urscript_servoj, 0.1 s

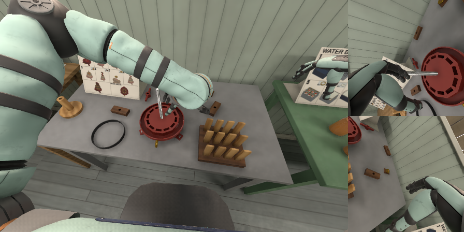R joints 93 109 -79 120 109 -64 27, 443 -390 386, 8 -19 -98, 93 37 0, 81, tips 13 -10 103, 18 89 104, 3 90 105. L joints 112 30 -98 110 116 -122 144, 425 57 274, -8 46 -89, -99 -16 0, 50, tips 13 -7 105, 20 -68 106, 5 -71 105. Torso joints 285. Base. Camera 113 3 644, 59 5 -81, 7 -100 -1
servoj([1.6235, 1.9097, -1.3798, 2.0864, 1.9039, -1.1194, 0.4759]) # right
rq_move(0) # right
set_thumb([0.013, -0.010, 0.103]) # right
set_index([0.018, 0.089, 0.104]) # right
set_middle([0.003, 0.090, 0.105]) # right
servoj([1.9617, 0.5189, -1.7124, 1.9229, 2.0320, -2.1267, 2.5077]) # left
rq_move(97) # left
set_thumb([0.013, -0.007, 0.105]) # left
set_index([0.020, -0.068, 0.106]) # left
set_middle([0.005, -0.071, 0.105]) # left
set_torso([0.285])
set_base([0.000, 0.000, 0.0000])

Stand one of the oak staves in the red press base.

servoj([1.6238, 1.9101, -1.3797, 2.0874, 1.9041, -1.1191, 0.4762]) # right
set_middle([0.003, 0.089, 0.105]) # right
servoj([1.8818, 0.3742, -1.8068, 1.8169, 1.9960, -2.1388, 2.5665]) # left
rq_move(157) # left
set_thumb([0.013, -0.019, 0.105]) # left
set_index([0.020, -0.063, 0.106]) # left
set_middle([0.005, -0.060, 0.105]) # left
set_base([0.000, 0.000, -0.0001])
